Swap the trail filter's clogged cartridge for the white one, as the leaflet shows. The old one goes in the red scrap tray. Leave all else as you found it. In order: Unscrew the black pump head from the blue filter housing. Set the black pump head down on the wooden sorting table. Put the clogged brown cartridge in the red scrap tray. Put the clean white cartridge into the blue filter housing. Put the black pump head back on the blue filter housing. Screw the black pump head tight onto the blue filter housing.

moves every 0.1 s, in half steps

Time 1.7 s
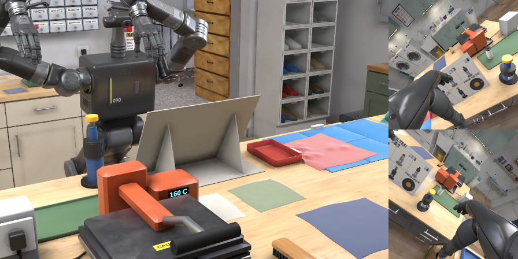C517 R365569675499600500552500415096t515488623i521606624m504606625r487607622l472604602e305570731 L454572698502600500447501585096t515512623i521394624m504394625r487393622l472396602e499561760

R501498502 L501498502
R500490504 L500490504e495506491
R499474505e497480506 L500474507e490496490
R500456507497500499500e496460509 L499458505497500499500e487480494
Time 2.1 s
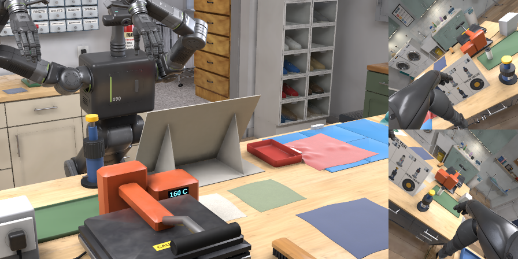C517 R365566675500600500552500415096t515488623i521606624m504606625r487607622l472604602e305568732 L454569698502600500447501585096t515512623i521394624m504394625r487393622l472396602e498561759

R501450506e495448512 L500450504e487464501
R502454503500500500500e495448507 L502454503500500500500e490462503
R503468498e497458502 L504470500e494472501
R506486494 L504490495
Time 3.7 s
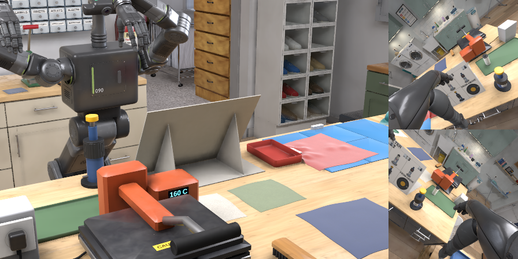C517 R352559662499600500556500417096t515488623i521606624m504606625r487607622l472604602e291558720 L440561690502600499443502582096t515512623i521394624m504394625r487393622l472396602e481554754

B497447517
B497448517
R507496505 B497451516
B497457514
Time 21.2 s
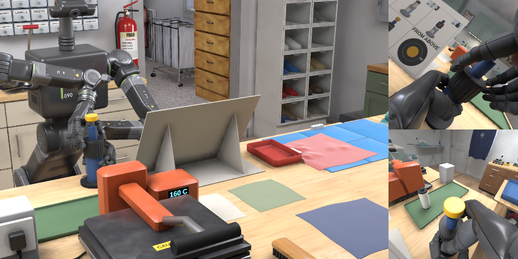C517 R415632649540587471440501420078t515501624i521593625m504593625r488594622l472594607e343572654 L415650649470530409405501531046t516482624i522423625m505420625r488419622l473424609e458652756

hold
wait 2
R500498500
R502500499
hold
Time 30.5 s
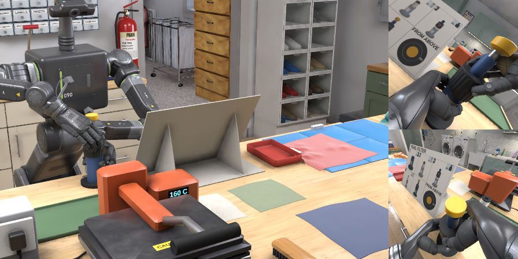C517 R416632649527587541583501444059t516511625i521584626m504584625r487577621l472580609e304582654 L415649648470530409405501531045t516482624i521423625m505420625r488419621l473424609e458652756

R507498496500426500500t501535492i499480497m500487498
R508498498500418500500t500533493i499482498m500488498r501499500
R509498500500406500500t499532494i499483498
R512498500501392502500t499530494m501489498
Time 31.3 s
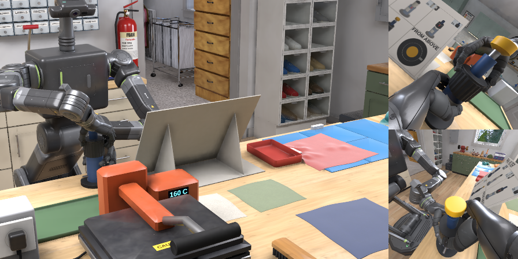C517 R416632649469587538577500564059t517510625i521584625m504584625r488577621l472580609e347593651 L415649648470530409405501531045t516482624i521423625m505420625r488420621l473424609e458652756

R501496506499464503500
R500498504499472503500
R503496505499474503500t498533493i499481498m500488498r500499500
R503498505501474502500
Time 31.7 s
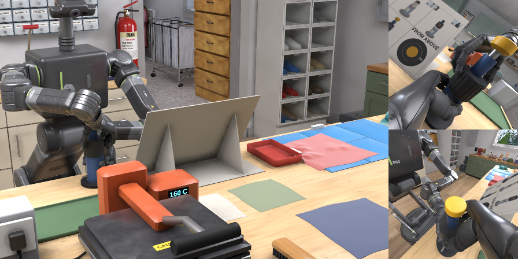C517 R416632649462587531563500577059t516511625i521584625m504584625r488577621l472580609e357594653 L415650648470530409405501531045t516482624i521423625m505420625r488420621l473424609e458652756

R503498505499474503500
R503498505498474501500e543488519
R504500507499474503500e544474525
R503498505501476502500e548462528
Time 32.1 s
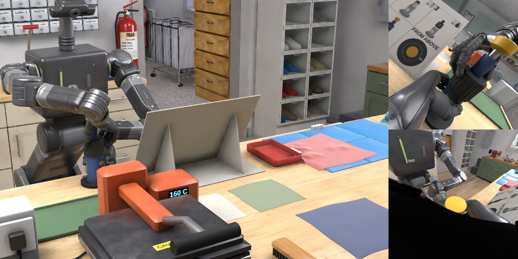C517 R416632650457587524549500587059t516511625i521584626m504584625r488577621l472580609e365591657 L415650648470530409405501531045t516482624i521423625m505420625r488420621l473424609e458652756

R502498503498484501500
R502498503498492501500
hold
hold
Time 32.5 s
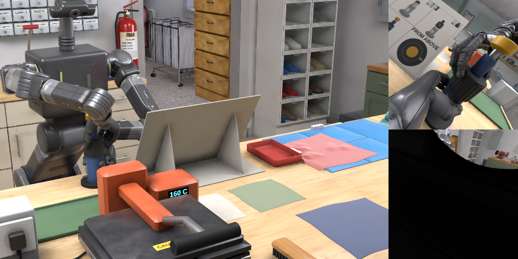C517 R416632649456587522545500589059t516511625i521584626m504584625r488577621l472580609e368588659 L415650648470530409405501531045t516482624i521423625m505420625r488420621l473424609e458652756

Rt498525496i499486499m501491499
R500498504498502501500t499509500i500495500m500497500r500499500
R502498503498504501500t500499500i500501500m500501500r500501500l500501500
R501500502501512502500t500499500m500501500r500502500l500502500
R497500499501548502500t500499500i500502500m500502500r500503500l500503500
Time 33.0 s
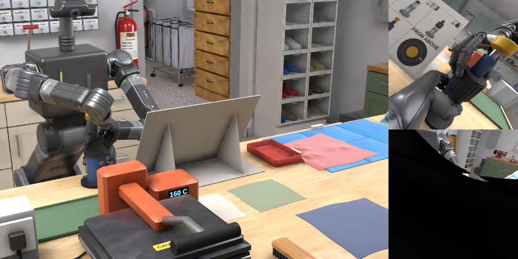C517 R416632650457587523548500588063t516508625i522585626m504585626r488578621l472581609e367588658 L415650648470530409405501531045t516482624i521423625m505420625r488420621l473424609e458652756

R492500498501590502500t500499500i500503500m500503500r500503500l500503500e355510444
R486496496500616500500t500495500i500506500m500506500r500507500l500507500e309520443
R487494498499622498500t500491500i500509500m500508500r500513500l501510499e301524466
R490492499499622498500t499493500i499506500m500505500e313506492
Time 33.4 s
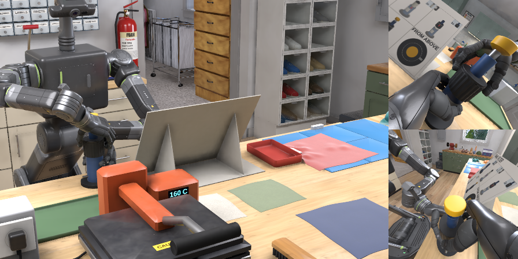C517 R416633649475587543588501548070t516505625i522590626m504590626r488583621l472587609e336590649 L415650648470530409405501531045t516482624i521423625m505420625r488420621l473424609e458652756

R492494502500622500500t499497500i499501500e333486510
R493496504500606500500t499501500l500502499e373472520
R494496506499588498500r500501500e409466522
R497496506499576498500
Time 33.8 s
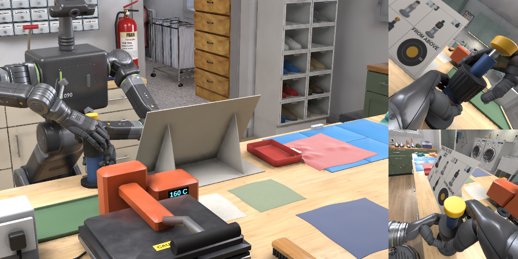C517 R416632649514587547595502468078t515500625i521593626m504593626r488593621l473593608e310586652 L415649648470530409405501531045t516482624i521423625m505420625r488420621l473424609e458652756

R497498506499570498500
R497498506499564498500
R496498509500560500500
R498496508502560499500e491492505
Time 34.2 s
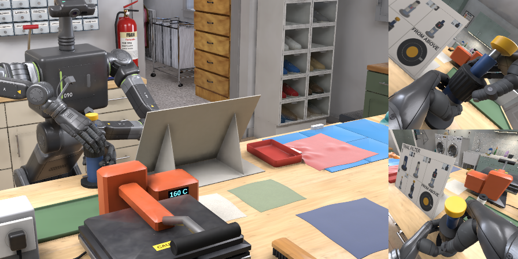C517 R416632649532587537575501434078t515500625i521593626m504593626r488593621l472594607e304578655 L415650648470530409405501531045t516482624i521423625m505420625r488420621l473424609e458652756

R497496506500564500500
R498498504500572500500
R501496506500576500500
R502498508500586500500
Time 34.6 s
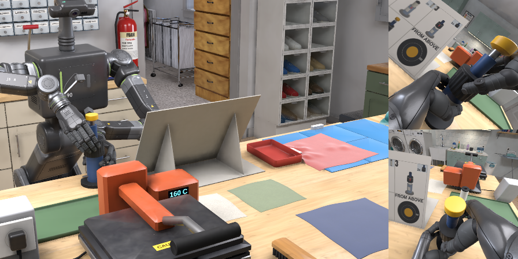C517 R415632649546587517533501406078t515500625i521593626m504593626r488593621l472594607e307578654 L415650648470530409405501531045t516482624i521423625m505420625r488420621l473424609e458652756

R502498508500604500500
R503498510498616501500e654462491
R504498511498622501500e676464506
R503498510497598502500
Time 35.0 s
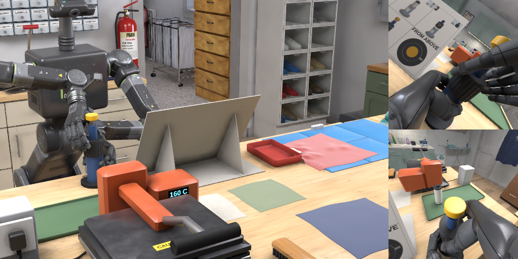C517 R415632649546587482461501408078t515500625i521593626m504593626r488593621l472594607e333572653 L415650648470530409405501531045t516482624i521423625m505420625r488420621l473424609e458652756

R502498508499554503500
hold
hold
hold
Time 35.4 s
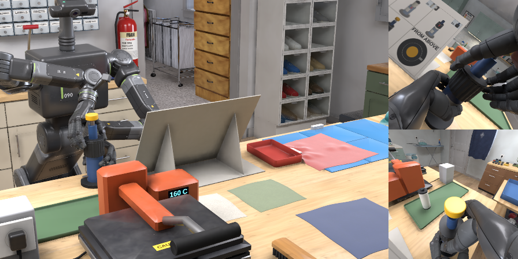C517 R415632649540587471440501420078t515500625i521593626m504593626r488593621l472594607e343571654 L415650648470530409405501531045t516482624i521423625m505420625r488420621l473424609e458652756

Rt500501500i500499500m500498500r500497500l500491502
R503498501500498500500t500507500i500493500m500492500r500491500l500489502
R501498502500496500500t500511500i500490500m500488500r500488500
R500498500500486500500t500511500i500490500m500488500r500488500l500494500
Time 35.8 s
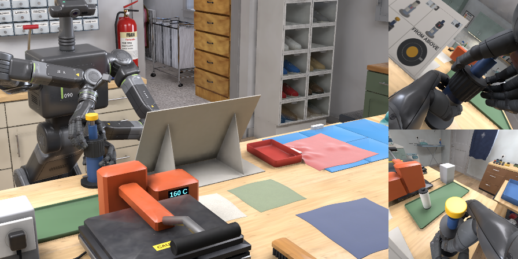C517 R416632649540587472441501419066t515506625i521587626m504586626r488585621l472584609e343571654 L415650648470530409405501532045t516482624i521423625m505420625r488420621l473424609e458652756

R499498498500450500500t500510500i500491500m500495500r500495500
R497498495500410500500t500504500i500498500m500498499l500499500e370512489
R496498493500388500500t502520498i500491499m501494498l500501500
R497498495500386500500t503535494i500484498m501490498e345534508
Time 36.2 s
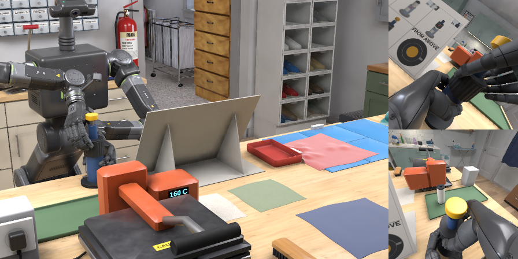C517 R416632649548587495487501401060t515509625i521583626m504584625r488580621l472582609e323574652 L415650648470530409405501531045t516482624i521423625m505420625r488420621l473424609e458652756

R499498494499398498500t502539491i500482497m500489498
R501498495499412498500t502540490i499479497m500486498r500499500l500499500e418516517
R501498495500422500500t501539490i499478496r500496500l500497500
R503496494502430499500m501485498
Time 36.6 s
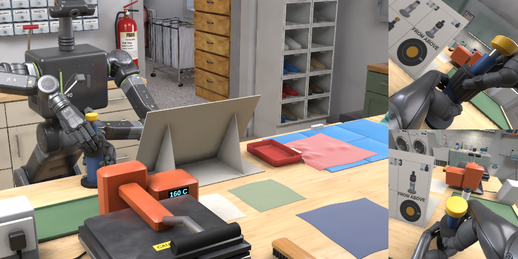C517 R416632649542588524548501413058t516511625i521584625m504584625r488579622l472581609e305578655 L415650648470530409405501531045t516482624i521423625m505420625r488420621l473424609e458652756

R503498494502436499500t501538490
R503498494501440497500t501536491i499479497r500495499
R504498495500442500500t500534493i499481498m500486498e511540487
R506498494500436500500t499532493i499482498m500487498r500497500
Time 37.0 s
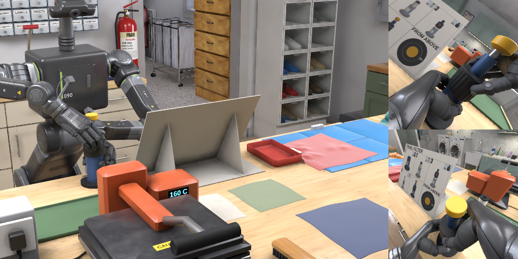C517 R416632649531587538577500436058t517511625i521583625m504584625r487578621l472579609e304582654 L415650648470530409405501531045t516482624i521423625m505420625r488420621l473424609e458652756

R506498494503426501500t499530494i500483498m500488498
R507498496503418501500t498528495i500485498m501489498
R510498497503406501500t498527495
R511496499502392499500t497527495
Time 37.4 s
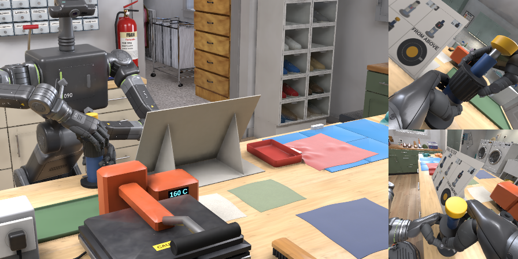C517 R416632649504588548599501490058t517510625i522583625m505584625r487577622l472579609e316590650 L415650648471530409405501531045t516482624i521423625m505420625r488420621l473424609e458652755

R511496503502382499500t497528495
R510498506503380501500t497530494i498484498r501497499
R508496507503404501500t498532494i498483498m500488498e654500520
R506496506503438501500i498482498
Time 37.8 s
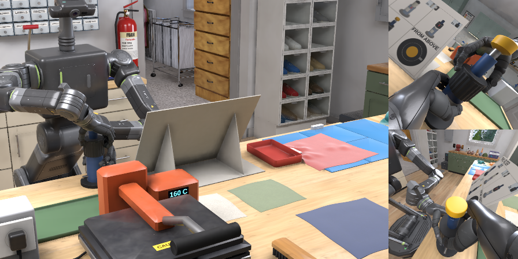C517 R416632649473587540583500555058t517510624i522583625m505584625r488577621l472579609e347594651 L415649648471530409405501531045t516482624i521423625m505420625r488420621l473424609e458652755

R502496503501464502500t497533493
R502496503501474502500
R504496502501476502500m500487498
R504496502501476502500
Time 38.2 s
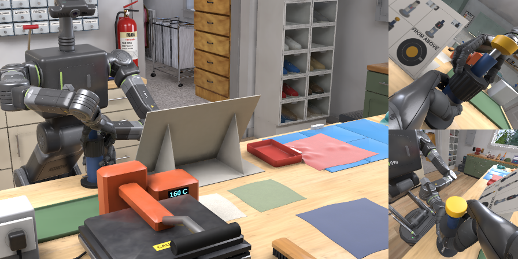C517 R416632649464587533567500574058t516511624i521583625m504584625r488577621l472579609e357593653 L415650648470530409405501531045t516482624i521423625m505420625r488420621l473424609e458652755

R503496505499476503500
R503498505498476501500e539490517 Li500520496m499512497r500505500
R503498505500474500500e544480521
R503498505501474502500e548466528
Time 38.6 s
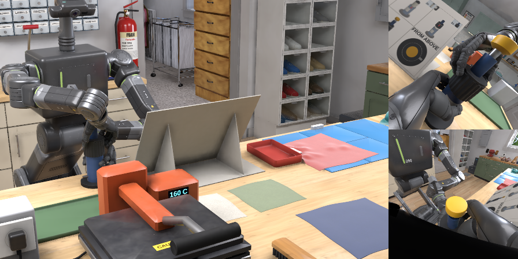C517 R416632650458587526552500585058t516511624i521583625m504584626r488577621l472579609e364592656 L415650648470530409405501531045t516482624i521423625m504420625r488419621l473424609e458652756

R504496502499482503500e543462526
R504496502498490501500t497532494
hold
hold
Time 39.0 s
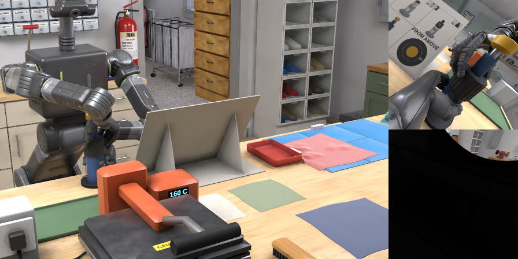C517 R416632650456587522545500590058t516511624i521583625m504584626r488577621l472579609e368587659 L415650648470530409405501531045t516482624i522423625m504420625r488419622l473424609e458652756

R501498502500500500500
R501498502
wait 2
Rt497527495i499484498m500489498r501497500
R503496501501502502500t498511499i500493500m500495500r500499500
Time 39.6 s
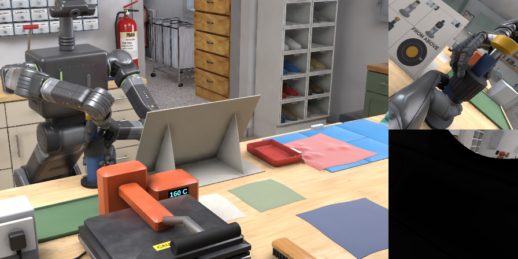C517 R416632650456587522545500590058t516511624i521584625m504584626r488578621l472579609e368587659 L415650648470530409405501531045t516482624i522423625m504420625r488419622l473424609e458652756

R503496501501504502500t500499500i500501500m500501500r500501500
R501496502499514503500l500501500
R498498501499550503500t500498500i499501500m500501500r500502500l500503500e420506465
R495498499500590500500t499498500i499501500m500502500r500502500l500504500e356514442
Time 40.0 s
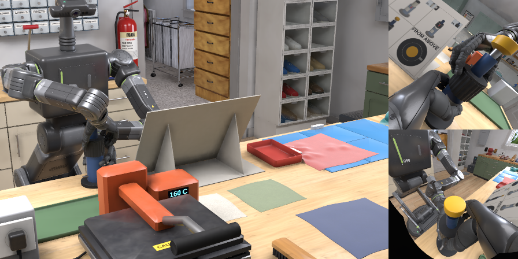C517 R416632649461587530562501578063t516508625i521586626m504586626r488579621l472581609e363587656 L415650648470530409405501532045t516482624i522423625m504420625r488419622l473424609e458652756

R491496496500616500500t500496500i500504500m500504500r500505500l500506500e314524445
R490492499500624500500t499490500i500510500m500509500r500513500l500513498e304518467
R491490500502624499500t499493500i500511500m500506500r500512500e313502492
R491492505501620497500i500505500m500503500e338482510
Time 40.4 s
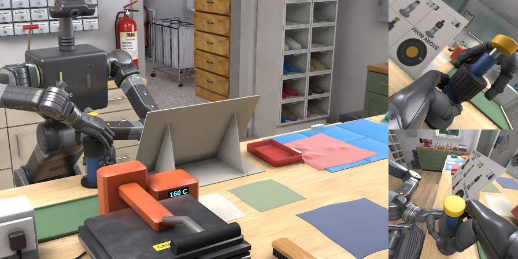C517 R416632648494587548600502509081t515500625i521597626m504594626r488592622l472594607e327589649 L415650648470530409405501532045t516482624i522423625m504420625r488419622l473424609e458652756

R494494506501606497500i500498500e371470521
R495496507501588497500t500501500
R497496506502578499500
R498496508502570499500i500499500
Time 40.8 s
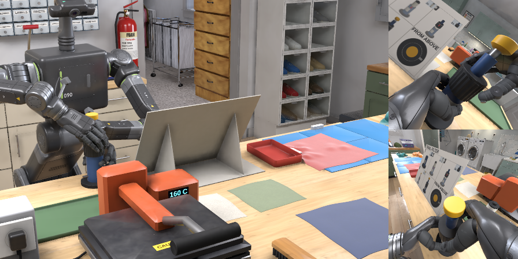C517 R416632648520587544590501456078t515501625i521593626m504594626r488593621l472594607e307583653 L415650648470530409405501532045t515482624i522423625m504420625r488419622l473423609e458652756

R498496508502564499500
R496498509500558500500
R497498506500558500500e490488506
R498498508500564500500e502514496
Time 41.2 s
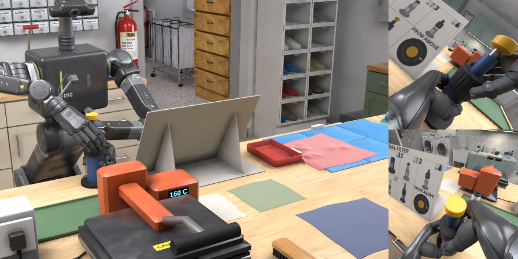C517 R416632649537587533565501424078t515501625i521593626m504594626r488593621l472594607e303576656 L415650648470530409405501532045t515482624i522423625m504420625r488419622l473424609e458652756

R499498505500574500500
R500496504498580501500
R501496506497592499500
R503498510500606500500
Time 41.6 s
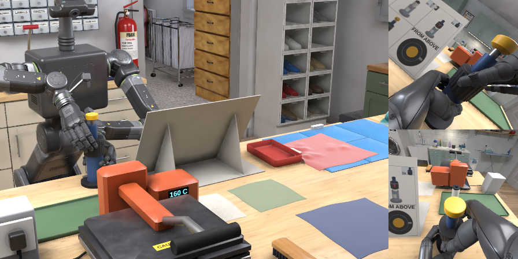C517 R415632649548587509517501401078t515501625i521593626m504594626r488593621l472594607e311577653 L415650648470530409405501532045t515482624i522423625m504420625r488419622l473423609e458652756

R504498511500618500500e661470491
R504498511498622501500e676468506
R504498511497594502500
R502498508499548503500
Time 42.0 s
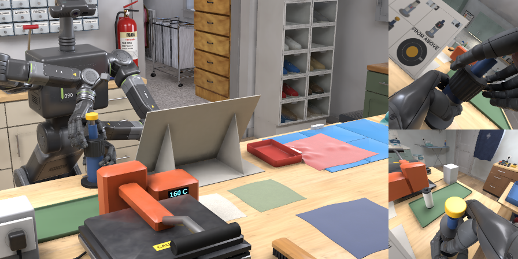C517 R416632649541587472443501418078t515501625i521593626m504594626r488593621l472594607e340572653 L415650648470530409405501532045t515482624i522423625m504420625r488419622l473424609e458652756

hold
R498498501501502502500
R499498503
hold
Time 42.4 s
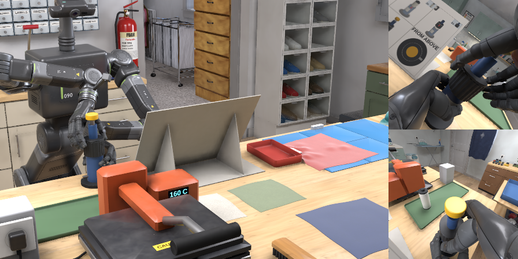C517 R415632649540587471440501420078t515501625i521593626m504594626r488593621l472594607e343572654 L415650648470530409405501532045t515482624i522423625m504420625r488419622l473423609e458652756

hold
Ri500501500r500499500l500498501
Rt500505500i500495500m500494500r500494500l500489502
R501498502500498500500t500511500i500489500m500489500r500488500l500490502
R501498502500496500500t500511500m500489500r500488500
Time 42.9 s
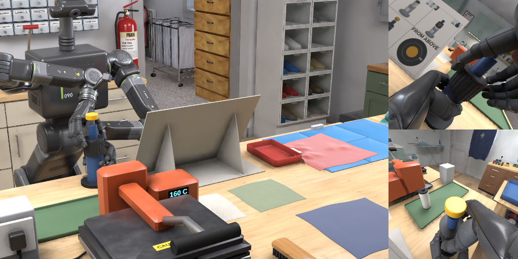C517 R415632649540587471441501420073t515503625i521591626m504591626r488590621l472588609e343572654 L415650648470530409405501532045t515482624i522423625m504420625r488419622l473423609e458652756

R500498500500486500500t500510500i500489500m500490500r500495500l500495500
R499498498500450500500t500504500i500498500m500498499r500498500l500499500
R497498495500410500500t501519498i499491499m500495498e372514490
R496498493500388500500t502534493i499484498m500491497
